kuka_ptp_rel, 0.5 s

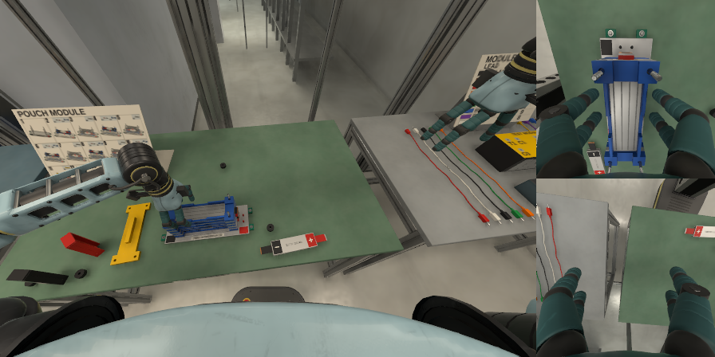R joints 90 73 -65 90 -90 115 92, 449 -440 340, 0 0 -100, -25 97 0, 112, tips 19 -66 131, 19 66 131, -19 66 131, -19 -66 131. L joints 50 73 -63 130 -106 88 62, 360 257 122, 0 -1 -100, 99 13 0, 69, tips 18 42 131, 19 -43 131, -19 -42 131, -19 42 131. Torso joints 781. Base. Head 0 54. Camera 126 0 621, 58 0 -81, 0 -100 0

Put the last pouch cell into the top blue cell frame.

R: PTP_REL {A1 0.02, A2 -0.09, A3 -0.01, A4 -0.12, A5 -0.04, A6 0.02, A7 -0.04}
L: PTP_REL {A1 6.27, A2 -8.03, A3 2.07, A4 3.11, A5 4.50, A6 9.41, A7 9.95}
L: GRIP(59.7)
L: SET_thumb({thumb_x 0.0, thumb_y 0.8, thumb_z 0.0})
L: SET_index({index_x 0.0, index_y 0.0, index_z 0.1})
L: SET_middle({middle_x 0.0, middle_y -0.7, middle_z 0.0})
L: SET_ring({ring_x 0.0, ring_y 0.7, ring_z 0.0})
